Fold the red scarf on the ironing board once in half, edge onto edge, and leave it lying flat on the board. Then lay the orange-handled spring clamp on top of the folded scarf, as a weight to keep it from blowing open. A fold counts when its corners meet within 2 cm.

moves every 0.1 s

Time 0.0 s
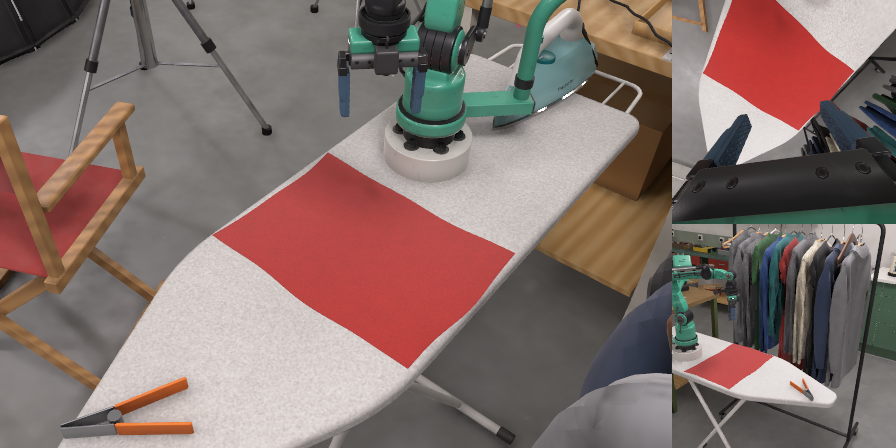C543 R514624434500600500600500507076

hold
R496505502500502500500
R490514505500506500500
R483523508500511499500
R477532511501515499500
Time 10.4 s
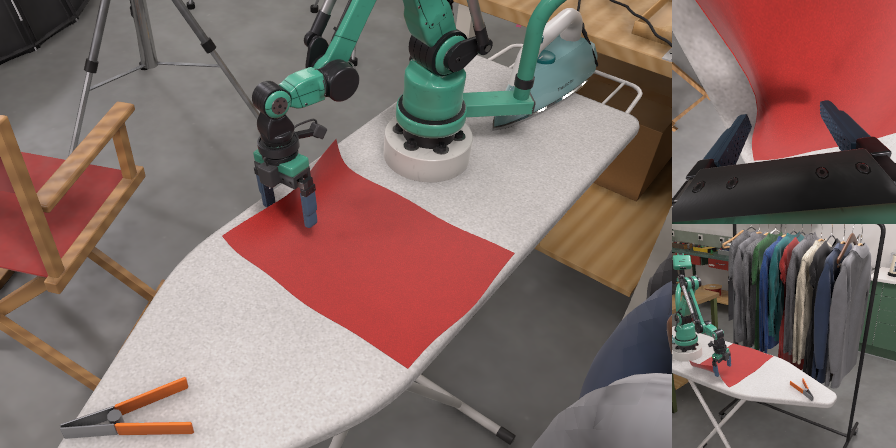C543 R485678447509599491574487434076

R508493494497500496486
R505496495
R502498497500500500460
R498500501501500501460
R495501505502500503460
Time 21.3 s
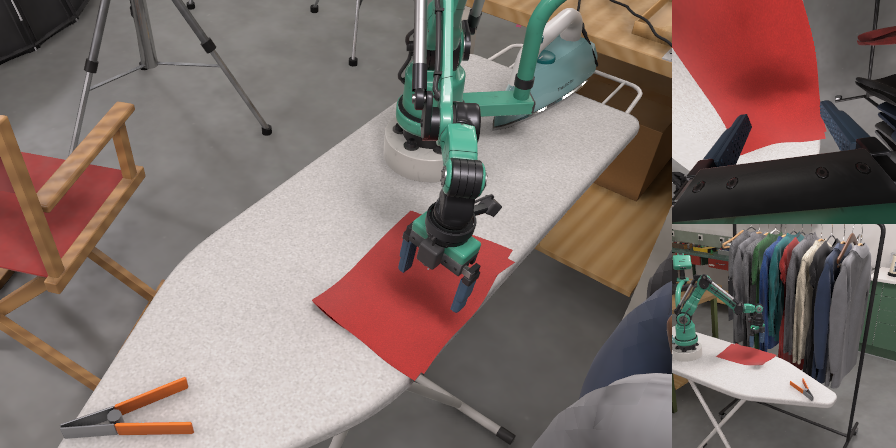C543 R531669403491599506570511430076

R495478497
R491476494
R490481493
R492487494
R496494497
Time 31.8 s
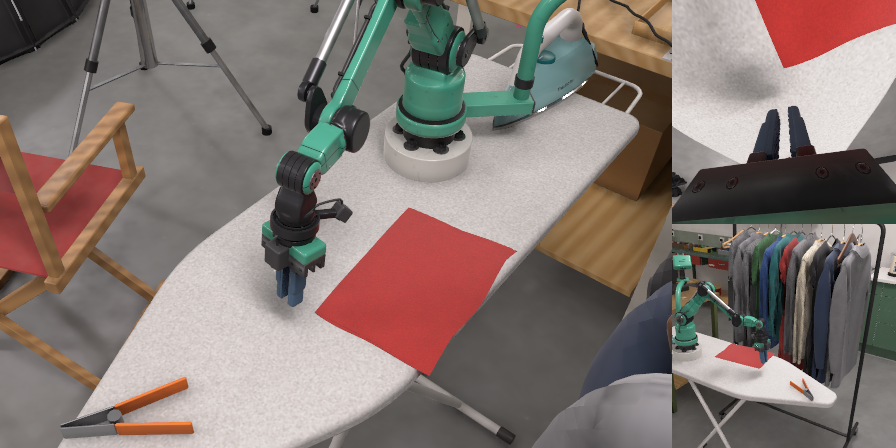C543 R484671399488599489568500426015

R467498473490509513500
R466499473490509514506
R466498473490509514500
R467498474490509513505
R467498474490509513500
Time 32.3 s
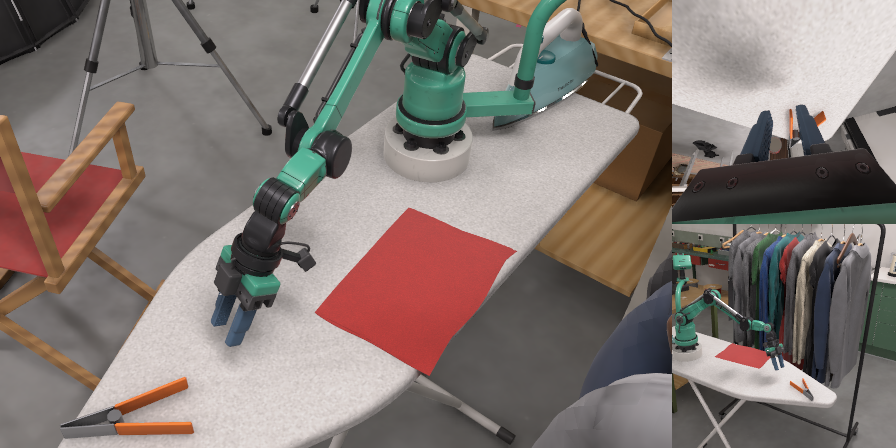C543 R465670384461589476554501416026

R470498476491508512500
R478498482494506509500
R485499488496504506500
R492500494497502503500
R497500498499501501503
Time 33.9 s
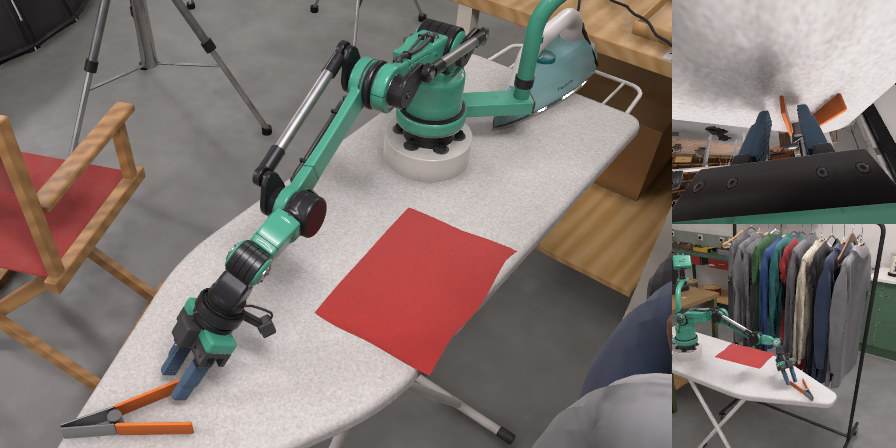C543 R451681374448581473545500411029

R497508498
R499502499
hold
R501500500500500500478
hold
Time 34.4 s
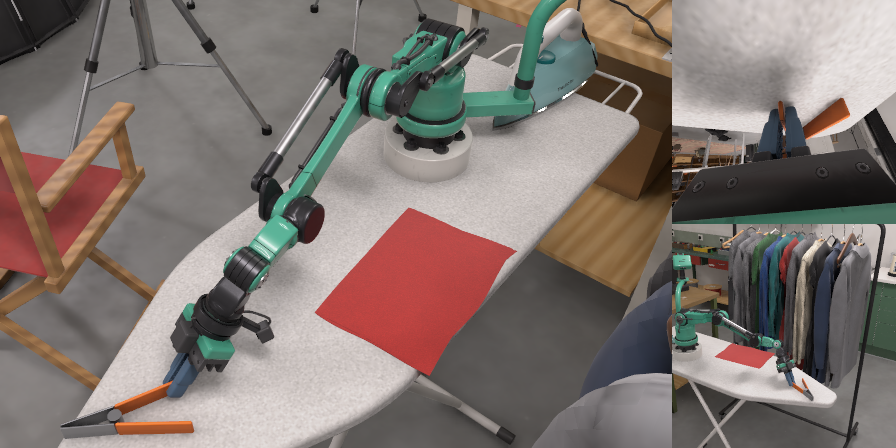C543 R451683374448581473545500411005

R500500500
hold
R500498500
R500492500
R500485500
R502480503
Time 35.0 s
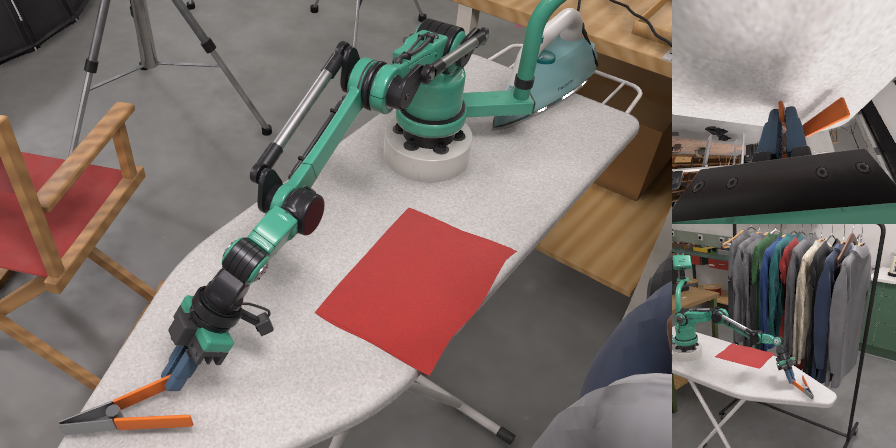C543 R451678374448581474545500411006

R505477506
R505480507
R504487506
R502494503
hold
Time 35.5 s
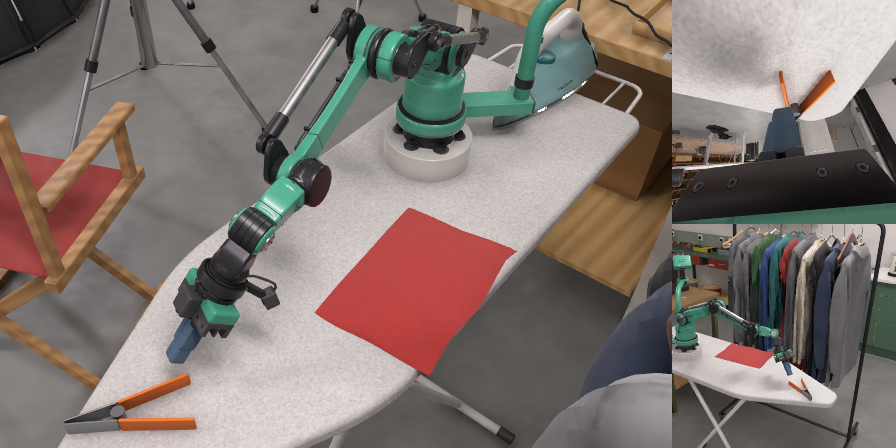C543 R453671377448581473545500411000

R500500500
hold
R500500500500500500528
hold
hold
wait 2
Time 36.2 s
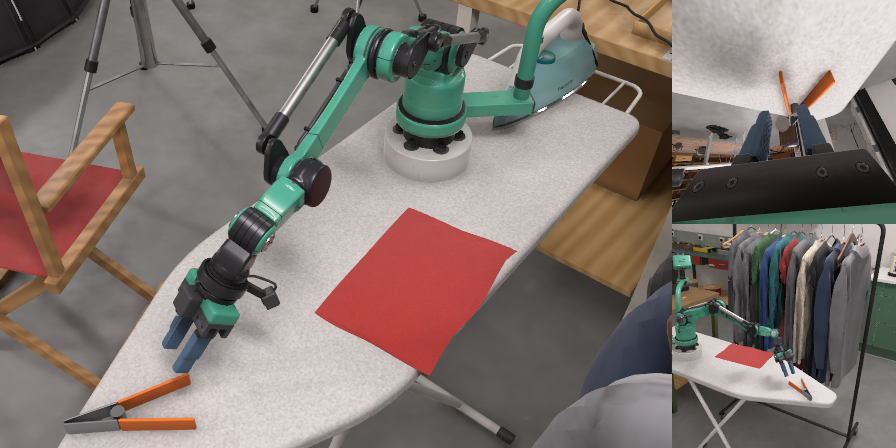C543 R453671377448581473545500411028

R499505499
R498512498
R497518498
R497522497500500500494
R497520497
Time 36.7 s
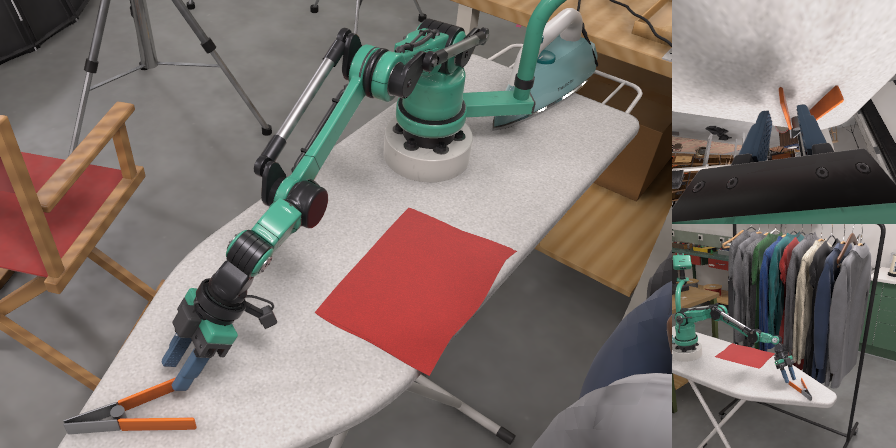C543 R452679376448581473545500411028

R496515497
R497510498
hold
hold
R500500500500500500478
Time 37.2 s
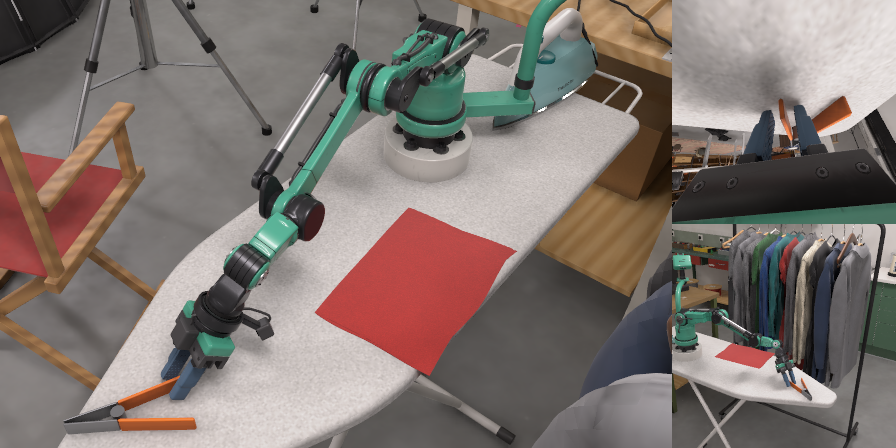C543 R451682375448581473545500411012

hold
hold
hold
R501500501
R507500505
R515500511
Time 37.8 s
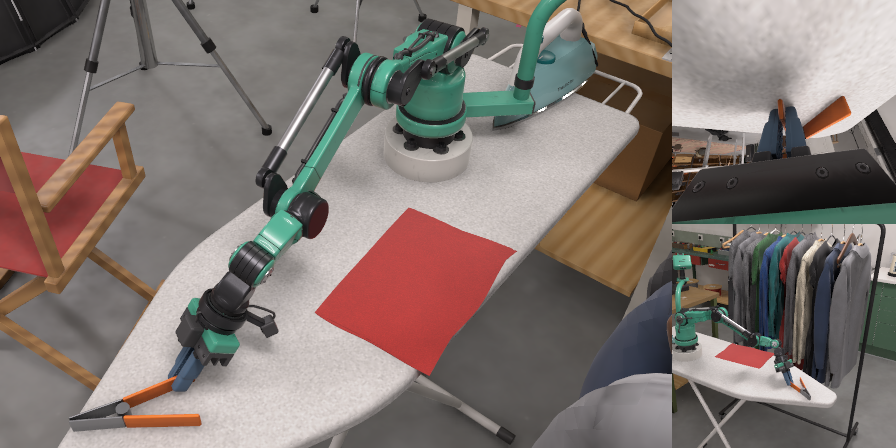C543 R453682377448581473545500411005

R523499517
R528499521
R529500522
R529500522
R529500522
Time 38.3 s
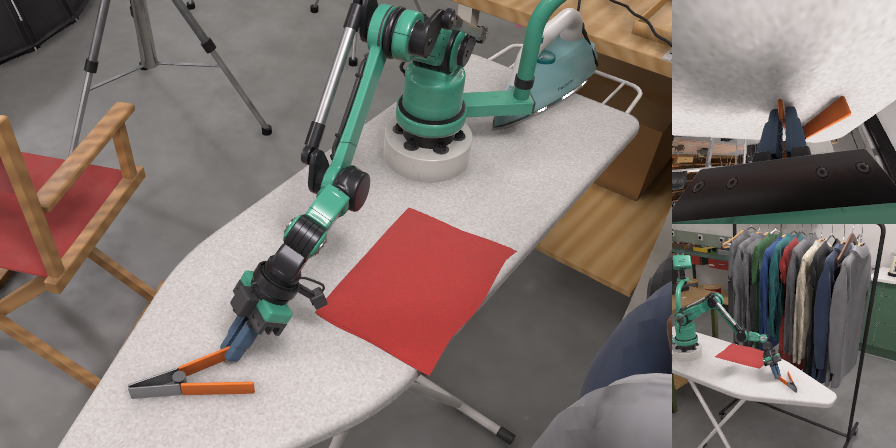C543 R468682388448581473546500411005

R527500520
R521499516
R514499511500500500523
R506500505
hold
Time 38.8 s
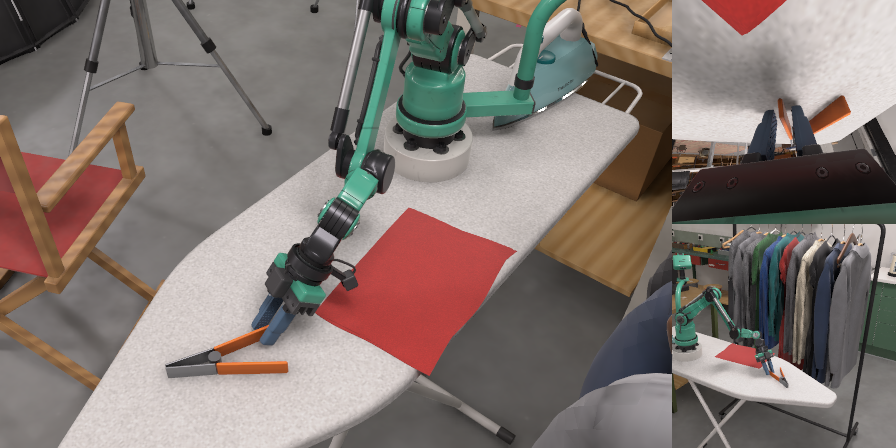C543 R477682394448581473546500411026

hold
R500498500500500500503
R500489500
R499481499500500499507
R495477496502503496500
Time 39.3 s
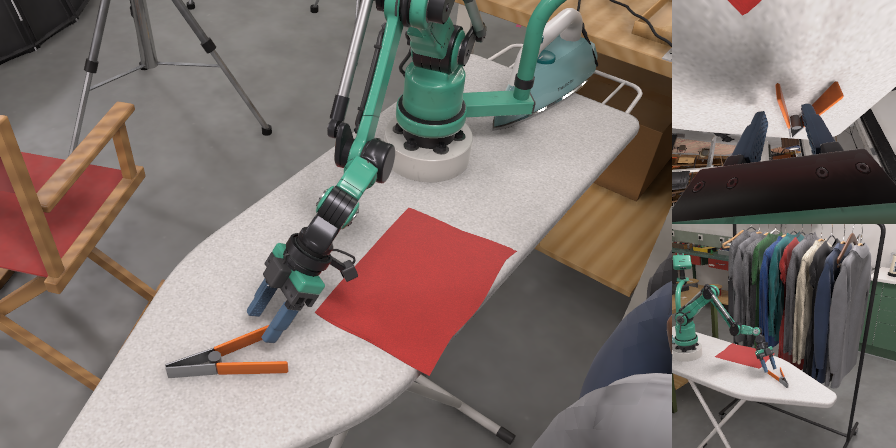C543 R476677393449582474545500411038

R491479493503506492505
R488486490504507489500
R487495489505507488504
R487498488505508487500
R487498489505508487504
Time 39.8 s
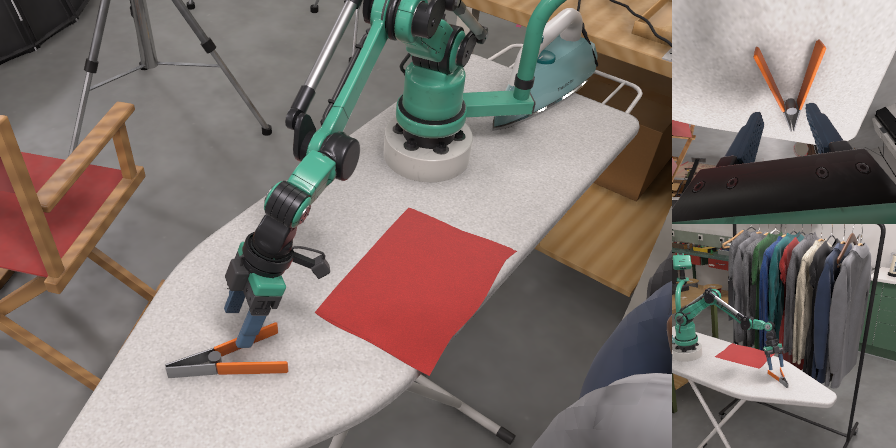C543 R469671388466593488532499405050

R487498490504507488500
R489498491504507490500
R493499493503505493500
R495499496502503495500
hold
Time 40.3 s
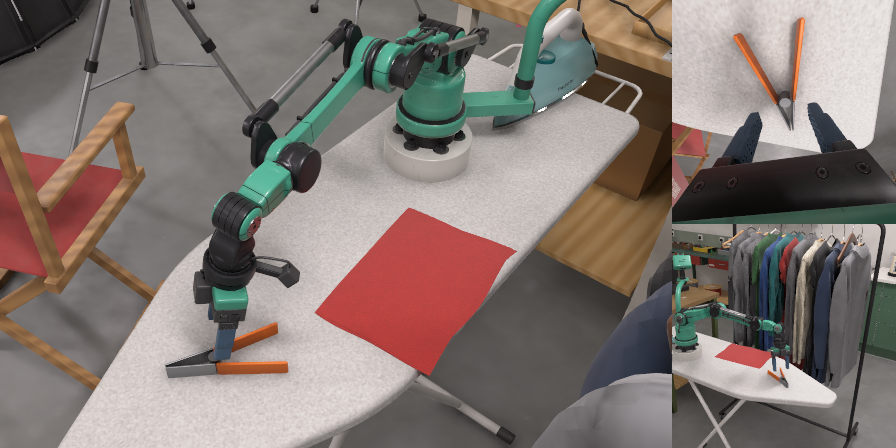C543 R465670384480598496522500403051

hold
R500501500
R499508499
R497516499
R497521499
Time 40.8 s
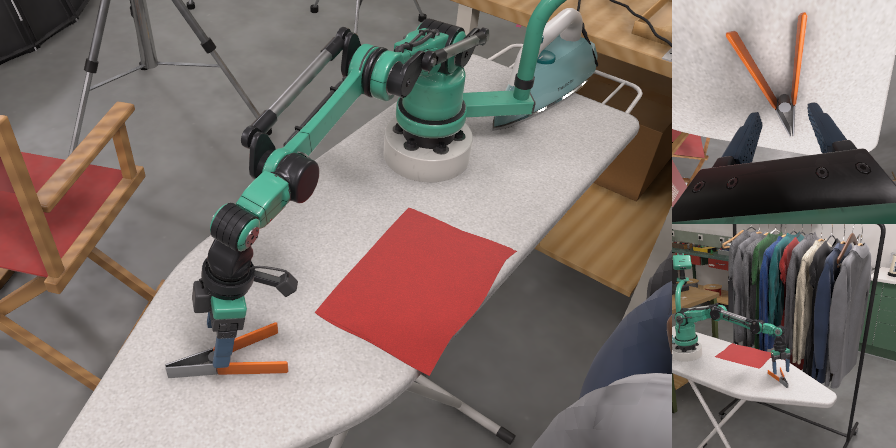C543 R464675384480598496522500403051

R497524499500499500497
R498521499
R499515500
R500508500
hold
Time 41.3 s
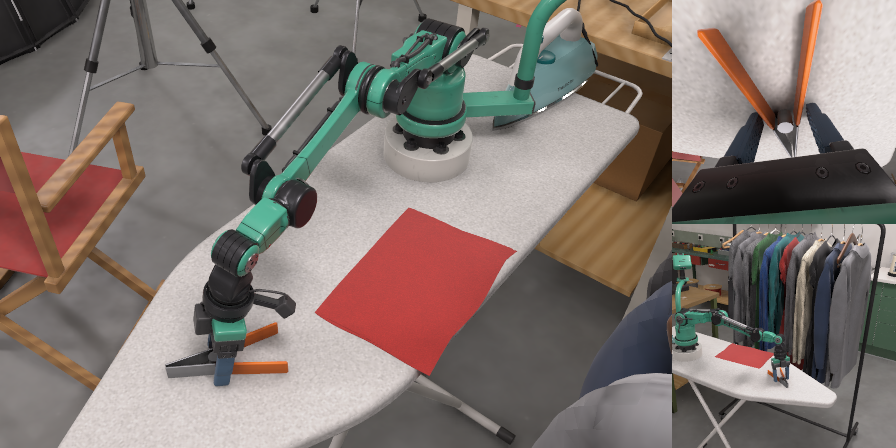C543 R464683384480598496523500403048

R500500500
R500499500500500500460
R500499500500500500460
R500500500500500500490
R500500500500500500490
R500500500500500500490
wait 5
R500489500
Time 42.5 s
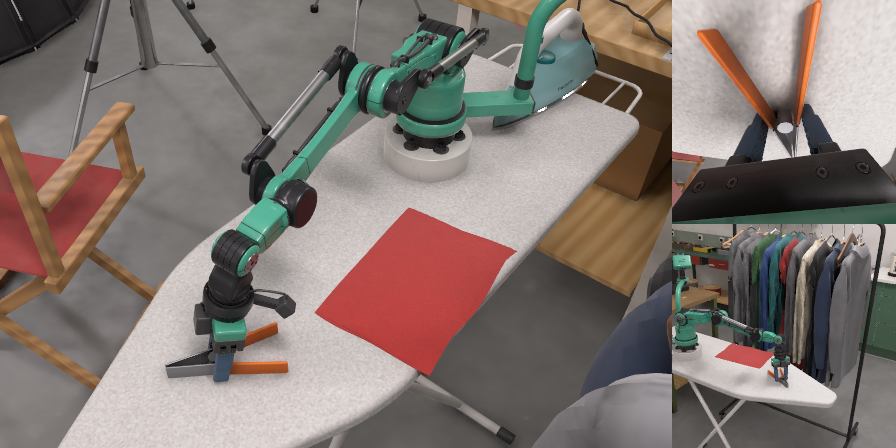C543 R464683384480598495523500403035

R501478501500499500500
R510471505500498500500
R521471511500497500500
R533482518500497500500
R541494524500497500500
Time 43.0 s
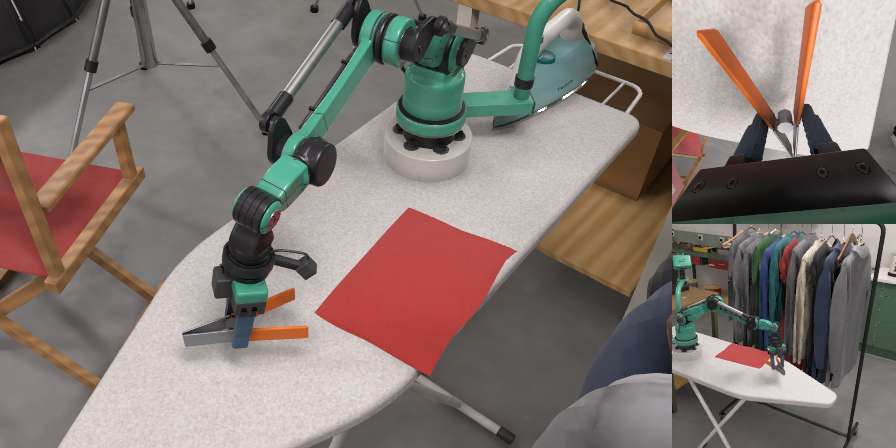C543 R472671388480598494527500404035

R546498527500497500500
R546499526500497500500
R545500525501497499500
R546500526501497499500
R545499525500497499500
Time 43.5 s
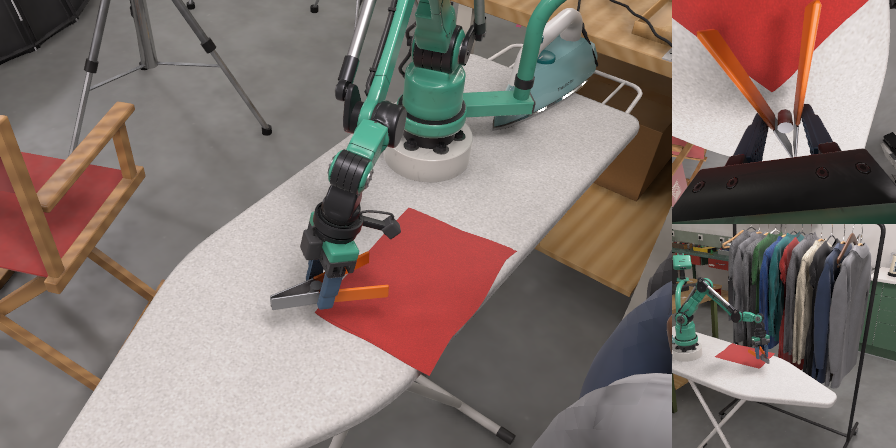C543 R498670402480598493533500406035

R545499525500497500500
R546499525501497500500
R544501524501497499500
R541507523500497499500
R535514519500497500500
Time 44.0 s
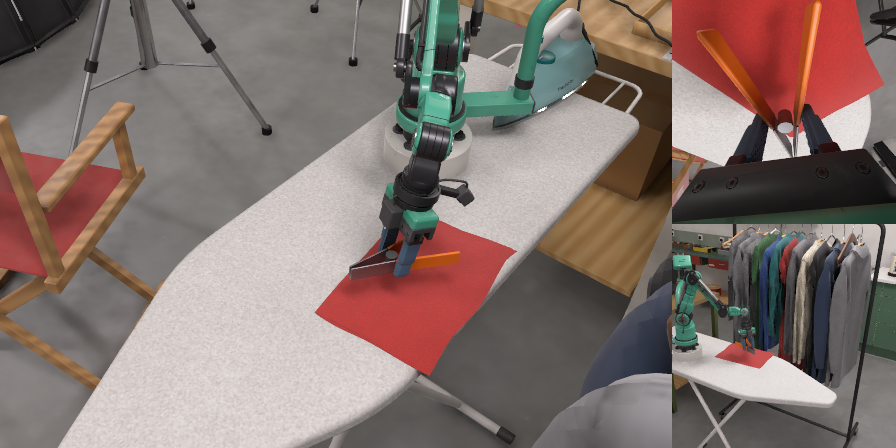C543 R522671416481598492538500408035

R521521511
R508525503
R501521500
R500514500
hold
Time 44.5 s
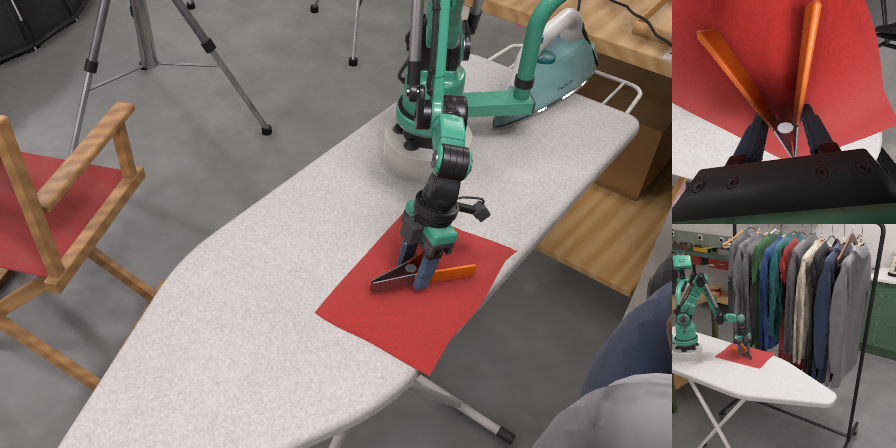C543 R527682418480598492540500408035

R500501499
hold
hold
R500500500500500500517
hold
hold
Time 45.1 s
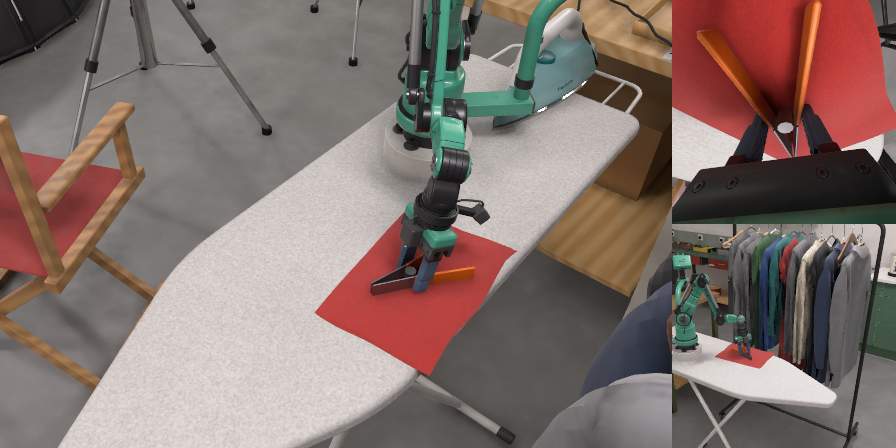C543 R527683418481598492540500408037

hold
hold
hold
R500498500
R501491500
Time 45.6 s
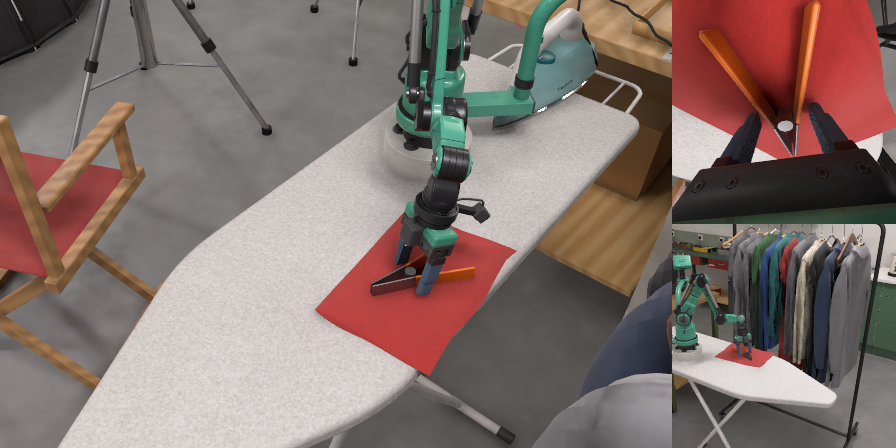C543 R527682418481598492540500408052

R502483501
R503473502
R504464502500500500503
R504462501
R503464501500500500504
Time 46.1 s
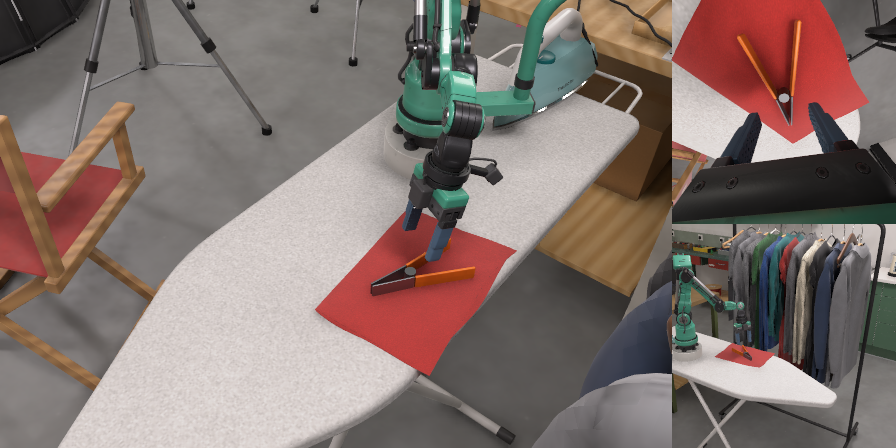C543 R529664419481598492540500408056

R502473501
R501482501
R501491500
hold
R500500500
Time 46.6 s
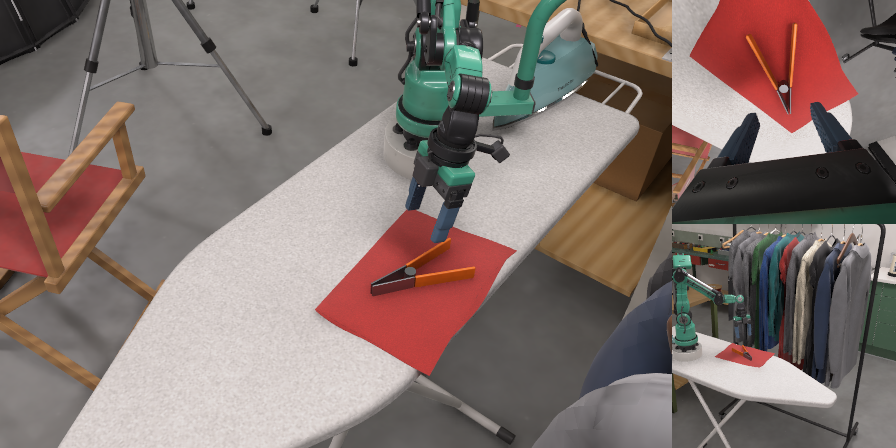C543 R529658419481598492540500408056

hold
hold
hold
hold
hold
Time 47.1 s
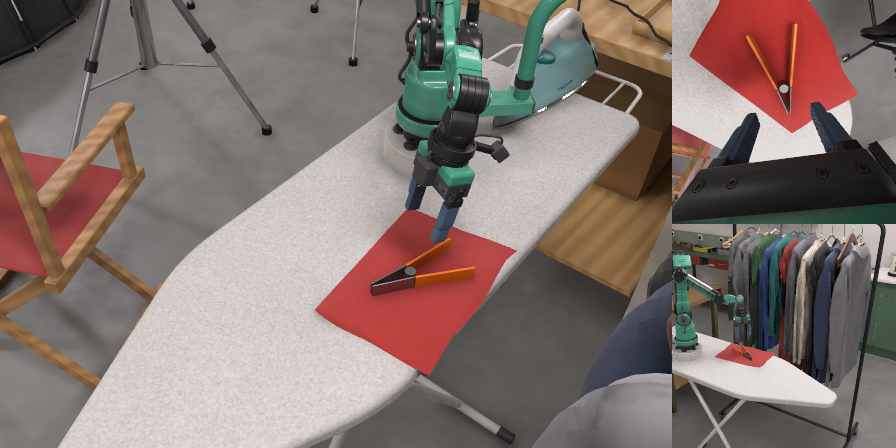C543 R529658419481598492540500408056

hold
hold
hold
hold
hold
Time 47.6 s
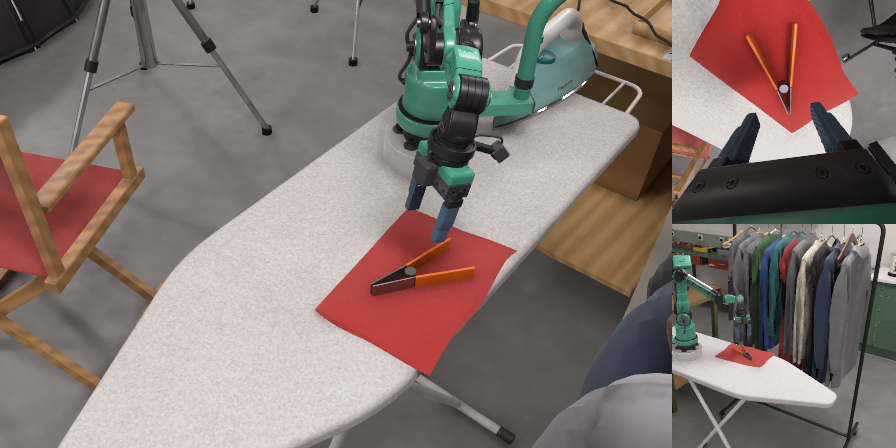C543 R529658419481598492540500408056

done
